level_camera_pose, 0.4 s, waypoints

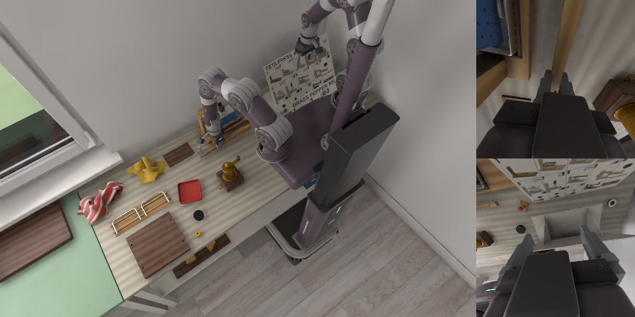R 234 995 1077, 0 100 0, 82 0 57, 94. L -200 1298 842, 0 100 0, 57 0 -82, 19. Base. Camera 1345, -6 86 50, 100 7 0
R558749519500600500582500557094 L450824461500600500557500418019 B500500500

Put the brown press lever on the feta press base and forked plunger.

R559749519 L455801459500600500587500450008
